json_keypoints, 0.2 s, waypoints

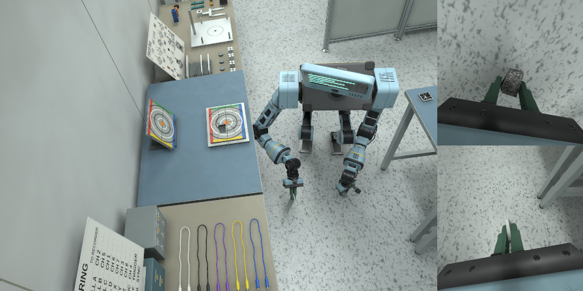R 581 -211 281, 66 2 -75, 27 -94 21, 5. L 450 111 121, 0 1 -100, 56 -83 -1, 36. Base. Camera 1514 -271 2158, -56 -19 -80, -12 98 -15
{"right": {"points": [501.1, -213.4, 371.0, 577.4, -198.6, 278.7, 584.3, -222.5, 284.0]}, "left": {"points": [450.7, 109.9, 241.5, 465.8, 88.2, 121.1, 434.6, 134.5, 121.8]}, "base": [0.0, 0.0, 0.000]}

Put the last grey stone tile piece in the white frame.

{"right": {"points": [499.7, -213.0, 372.7, 577.1, -200.8, 281.3, 582.5, -219.6, 285.5]}, "left": {"points": [449.6, 110.3, 242.6, 462.3, 92.3, 122.4, 436.4, 130.8, 122.8]}, "base": [-34.9, 12.2, -0.030]}
